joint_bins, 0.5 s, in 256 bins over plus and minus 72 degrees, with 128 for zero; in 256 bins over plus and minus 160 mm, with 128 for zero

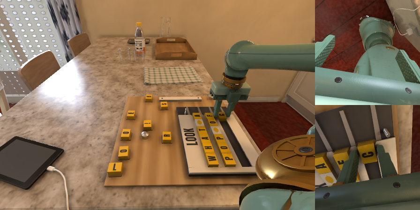R joints 61 114 -59 116 129 -93 -103, 297 -540 49, 0 1 -100, -70 -71 -1, 34. L joints 148 46 -86 114 -96 139 -156, 320 189 315, 0 0 -100, 0 -100 0, 110. Torso joints 275. Base. Head -45 36. Camera 154 -62 406, 57 -57 -59, -71 -71 0

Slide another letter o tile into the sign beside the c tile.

116 113 157 136 136 109 161 79 128 128 128 128 128 128 128 255 128 128 128 128 128 128
